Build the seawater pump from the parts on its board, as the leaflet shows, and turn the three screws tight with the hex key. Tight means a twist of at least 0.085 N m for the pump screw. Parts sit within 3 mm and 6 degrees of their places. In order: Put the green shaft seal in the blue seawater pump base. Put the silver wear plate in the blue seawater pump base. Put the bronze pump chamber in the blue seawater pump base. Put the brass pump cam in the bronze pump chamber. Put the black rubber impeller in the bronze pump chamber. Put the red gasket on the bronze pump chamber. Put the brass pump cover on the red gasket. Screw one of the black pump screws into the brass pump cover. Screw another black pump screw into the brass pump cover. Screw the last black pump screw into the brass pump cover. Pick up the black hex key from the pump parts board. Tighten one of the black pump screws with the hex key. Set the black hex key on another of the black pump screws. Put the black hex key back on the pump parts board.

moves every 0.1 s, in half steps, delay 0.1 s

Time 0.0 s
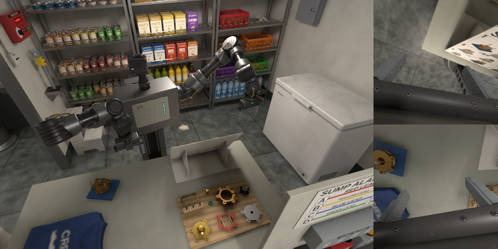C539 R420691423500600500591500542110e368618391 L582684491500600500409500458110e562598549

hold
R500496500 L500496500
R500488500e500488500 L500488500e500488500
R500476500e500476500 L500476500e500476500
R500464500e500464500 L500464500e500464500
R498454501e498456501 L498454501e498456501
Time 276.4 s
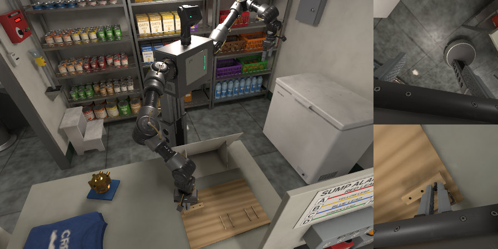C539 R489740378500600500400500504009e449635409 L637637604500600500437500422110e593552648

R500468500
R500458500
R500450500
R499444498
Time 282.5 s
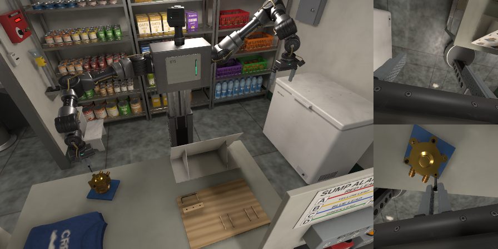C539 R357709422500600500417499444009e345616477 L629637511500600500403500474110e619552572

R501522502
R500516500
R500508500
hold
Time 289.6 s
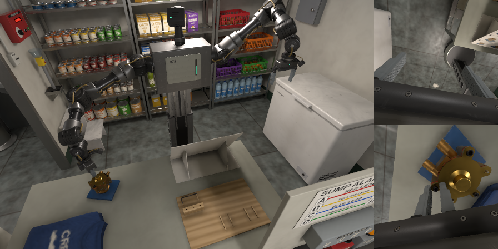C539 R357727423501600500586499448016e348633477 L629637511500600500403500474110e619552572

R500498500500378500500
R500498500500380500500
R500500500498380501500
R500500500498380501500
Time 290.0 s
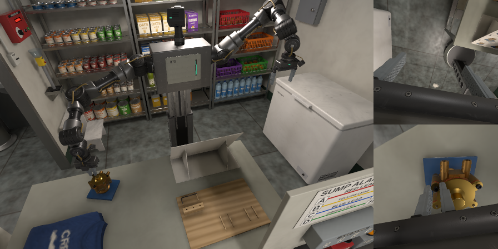C539 R357727423501600500598499519016e348632476 L629637511500600500403500474110e619552572

R501500502500380500500
R500500500500382500500
R502500499500378500500
R500500500500378500500
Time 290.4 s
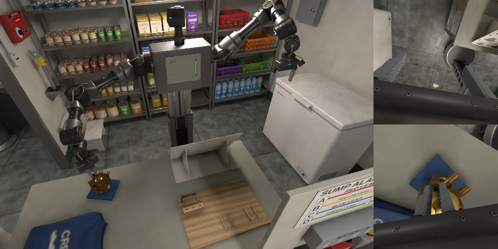C539 R357727423501600500544500590016e348631476 L629637511500600500403500474110e619552572

R500498500500380500500e501484497
R498500501498380501500
R500500500498380501500
R500500500500380500500
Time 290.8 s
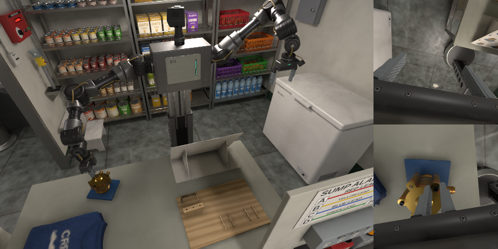C539 R357727422500600500463500593016e348628475 L629637511500600500403500474110e619552572

R502498499500380500500
R502498499500380500500
R500500500500380500500
R500500500500380500500e503484497
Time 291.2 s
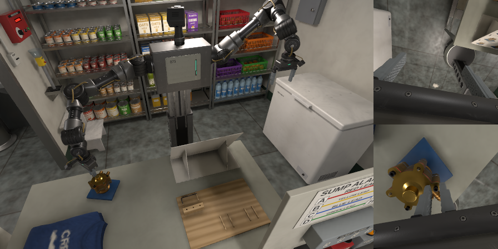C539 R357727422500600500406500535016e349627474 L629637511500600500403500474110e619552572

R498500501498378501500
R500500500498380501500
R501500502500380500500
R500500500500382500500
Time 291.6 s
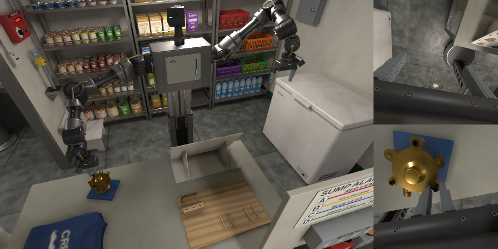C539 R357727422500600500411500455016e349625473 L629637511500600500403500474110e619552572

R500500500500380500500
R500500500500380500492
R500498500500380500500
R500500500500394500500e505484491
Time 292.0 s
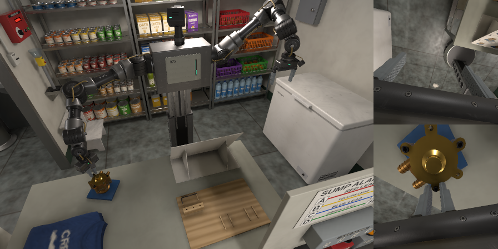C539 R357727422500600500464500407016e349623473 L629637511500600500403500474110e619552572

R500500500500434500500
hold
R500500500500496500497
hold
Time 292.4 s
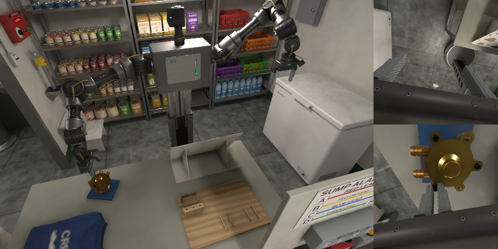C539 R357727422500600500513500401009e350621472 L629637511500600500403500474110e619552572

hold
hold
R501500502500546500500
R501500502500592500500
R500500500500618500500
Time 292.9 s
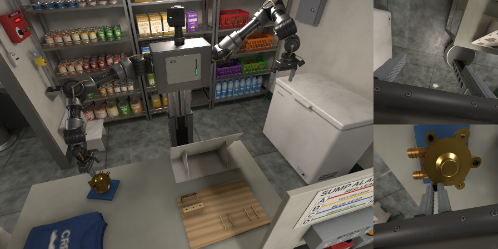C539 R357727422500600500494500400009e350622472 L629637511500600500403500474110e619552572

R500498500500620500500
R500498500500622500500
R500498500499618498500
R500498500499620498500
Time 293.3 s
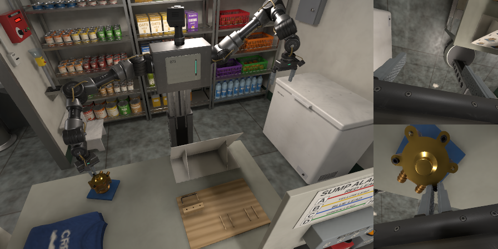C539 R357727422500600500417500445009e349625474 L629637511500600500403500474110e619552572

R500498500500620500500
R500498500500620500500
R500498500500620500500
R500498500500620500500e499506498
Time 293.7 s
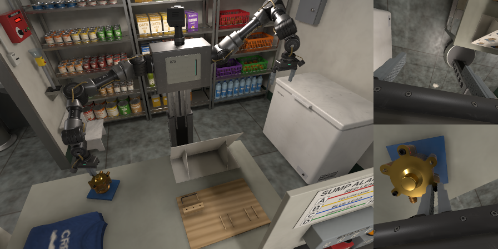C539 R357727422500600500401500514009e348626474 L629637511500600500403500474110e619552572

R500498500500620500500
R500498500500618500500
R499498498500618500500
R497498499500618500500
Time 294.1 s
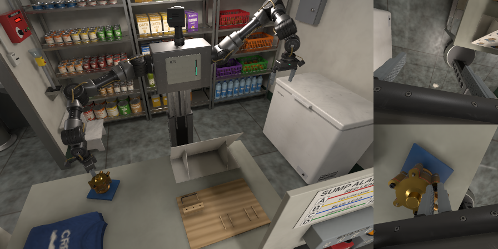C539 R357727422500600500443500582009e348628475 L629637511500600500403500474110e619552572

R498498501500618500500
R498498501500620500500
R498498501500620500500e500502500
R498498501500620500500
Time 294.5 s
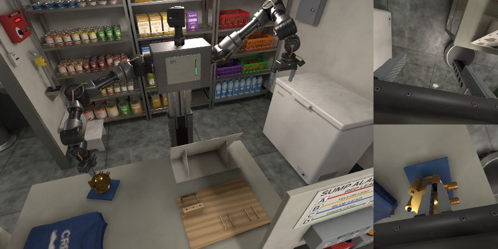C539 R357727422501600500521500598009e348630476 L629637511500600500403500474110e619552572

R498498501500620500500
R498498501502620499500
R498498501502618499500
R498498501500620500500
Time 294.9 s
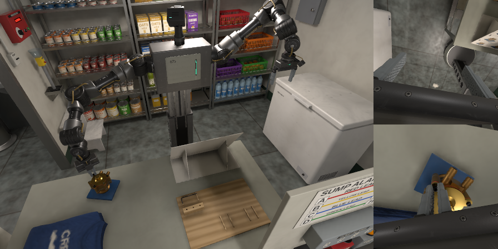C539 R357727422501600500591499541009e348632476 L629637511500600500403500474110e619552572

R499498503501618502500
R499498503500620500500
R501498502500618500500e500506500
R501498502500618500500
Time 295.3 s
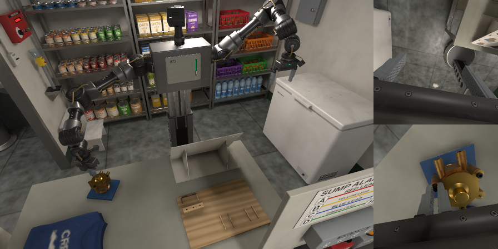C539 R357727422500600499596500471009e348634477 L629637511500600500403500474110e619552572

R501500502502612499507
R500500500502574499500
R500502500500524500500
R500504500500460500500
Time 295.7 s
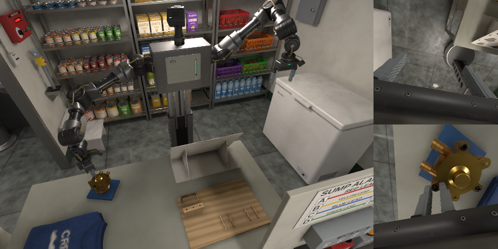C539 R357727422500600500561500420016e348635477 L629637511500600500403500474110e619552572

R500502500500410500500
R500500500500384500500
R500498500500380500500e498484496
R501500502500380500500
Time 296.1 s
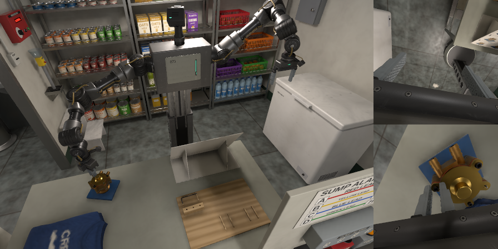C539 R357728423500600500598500478016e348634477 L629637511500600500403500474110e619552572

R500498500500380500500
R500500500499380498500
R500500500499378498500
R498500501500378500500
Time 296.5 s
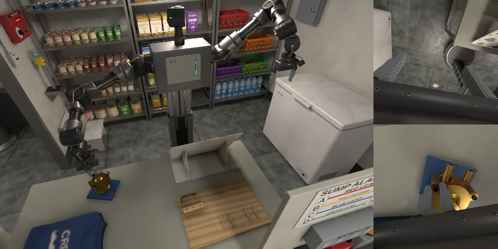C539 R357728423501600500582499557016e348632476 L629637511500600500403500474110e619552572

R500500500498380501500
R502498499498380501500e499486498
R501500502500380500500
R499498498500380500500
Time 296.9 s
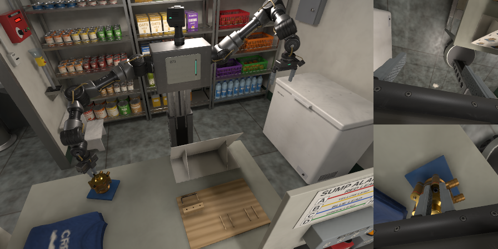C539 R357728422500600500523500597016e348631476 L629637511500600500403500474110e619552572

R499500498500380500500
R500500500500378500500
R500500500500378500500
R500500500498378501500e500484496
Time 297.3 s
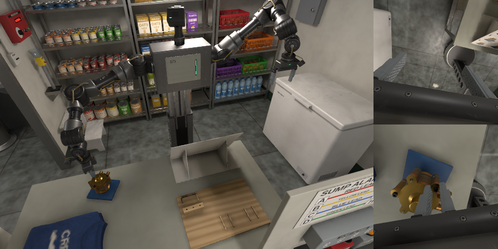C539 R357728422500600501444500583016e349629475 L629637511500600500403500474110e619552572

R500500500498380501500
R501498502500380500500
R501500502500380500500
R500500500500378500500
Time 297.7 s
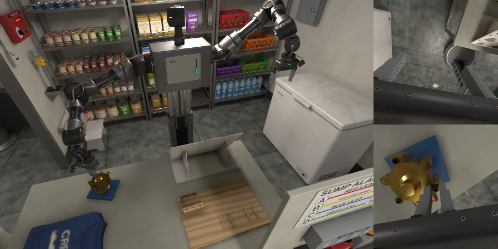C539 R357728422500600500401500514016e349626474 L629637511500600500403500474110e619552572

R500500500500380500500
R500498500499378498500
R500500500500380500500
R500500500500378500500
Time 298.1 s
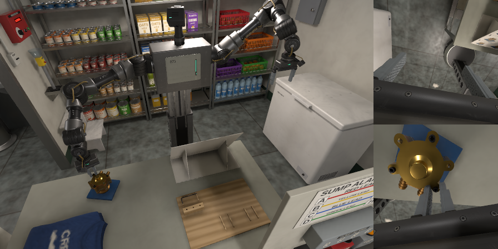C539 R357728422500600500423500436016e349625473 L629637511500600500403500474110e619552572

R500500500500378500492e505484491
R500498500500380500500
R500498500500388500500
R500498500500426500500
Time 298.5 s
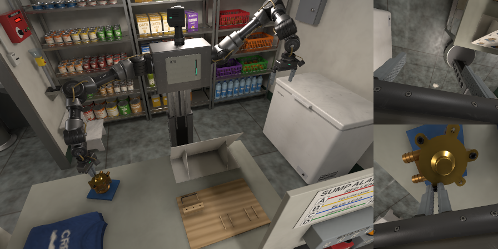C539 R357728422500600500496500400009e350622472 L629637511500600500403500474110e619552572

hold
R500498500500496500497
hold
hold
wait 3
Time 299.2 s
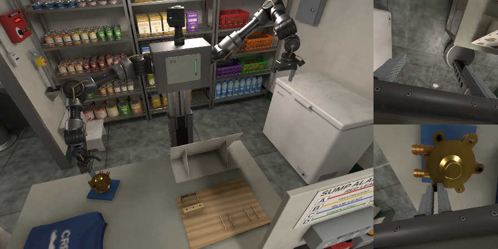C539 R357728422500600500518500402009e350622471 L629637511500600500403500474110e619552572

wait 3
R500496500500546500500
R500496500500592500500
R500496500500618500500
R500496500500620500500
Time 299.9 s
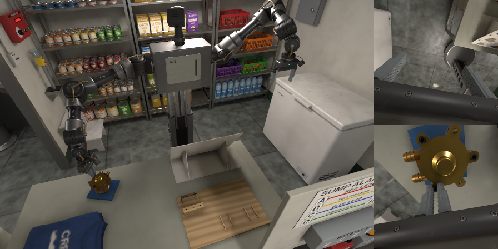C539 R357728422500600500469501405009e350623472 L629637511500600500403500474110e619552572

R500498500500620500500
R500498500500620500500
R499498498500620500500e498504505
R499498498500620500500
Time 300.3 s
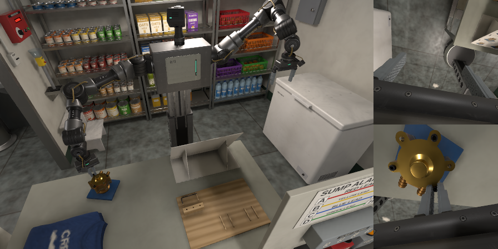C539 R357728423501600500413501450009e349625473 L629637511500600500403500474110e619552572

R499498498501618502500
R499498498501620502500
R499496498499620503500
R499496498498620501500
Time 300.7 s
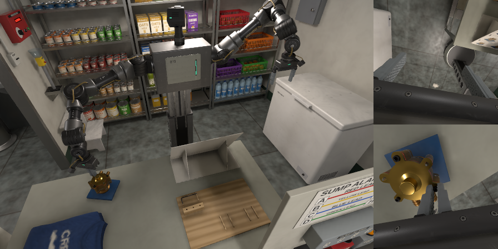C539 R357728422501600501404500530009e349627474 L629637511500600500403500474110e619552572

R497498499500622500500
R497498499500622500500
R497498499501622502500e500502504
R497498499501620502500
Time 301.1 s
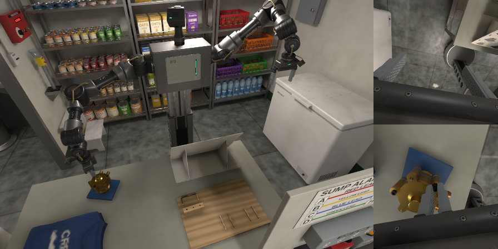C539 R357728422501600500468500595009e348629475 L629637511500600500403500474110e619552572

R497498499500618500500
R498498501500620500500
R498498501501620502500
R498498501501622502500
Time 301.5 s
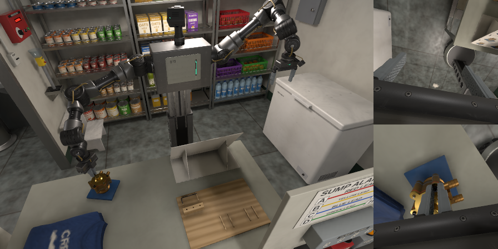C539 R357728422501600500538499592009e348630475 L629637511500600500403500474110e619552572

R498498501501620502500
R498498501500620500500e498502505
R498498501500620500500
R498498501500620500500
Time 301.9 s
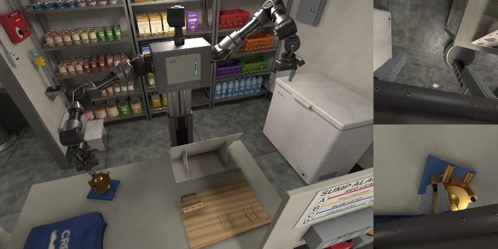C539 R357728422501600500597499524009e348632476 L629637511500600500403500474110e619552572

R498496501501622502500
R500496500501620502500
R500496500500622500500
R500498500500612500507
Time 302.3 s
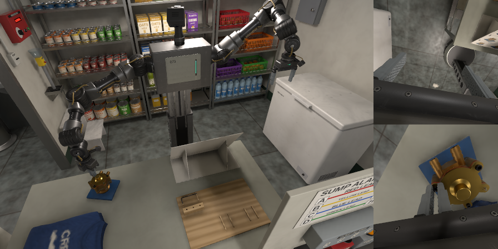C539 R357728422500600500588500453009e348634477 L629637511500600500403500474110e619552572

R500496500500574500500
R500496500500530500500
hold
R500502500500492500500
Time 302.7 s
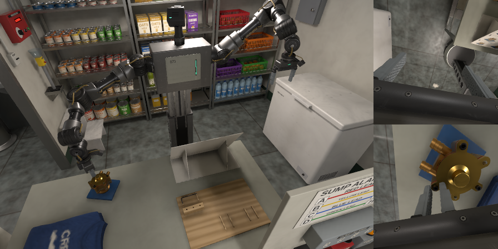C539 R357727422500600500560500420016e348635477 L629637511500600500403500474110e619552572

R500500500500454500500
R500500500500410500500e499488498
R500500500500386500500
R500500500500380500500
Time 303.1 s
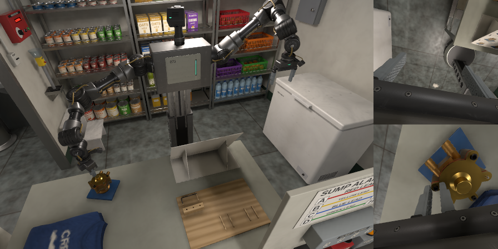C539 R357727422500600500591500459016e348634477 L629637511500600500403500474110e619552572

R500498500500378500500
R501500502500378500500
R500500500499378498500
R500500500499380498500e499488498
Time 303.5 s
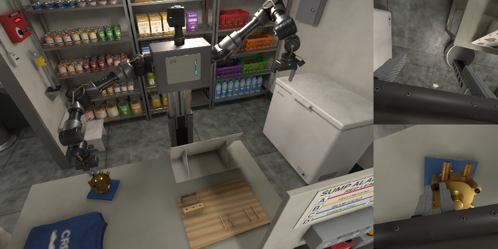C539 R357727422500600500595500530016e348633476 L629637511500600500403500474110e619552572

R500498500498380501500
R500498500498380501500
R500500500500380500500
R498500501500380500500
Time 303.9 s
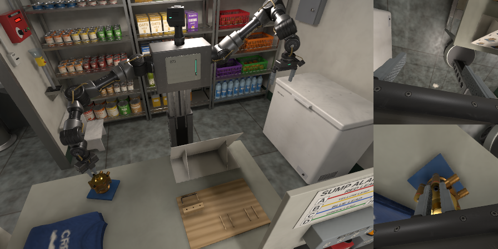C539 R357727422500600500541500591016e348631476 L629637511500600500403500474110e619552572

R500500500500380500500e501486497
R500500500500380500500
R500498500500380500500
R500498500498380501500
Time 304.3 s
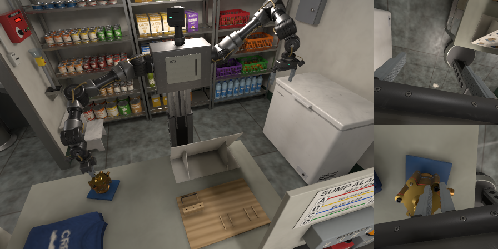C539 R357727422500600500461500592016e349629475 L629637511500600500403500474110e619552572

R500500500498380501500
R500500500500380500500
R501500502500378500500e502486490
R500500500500380500500
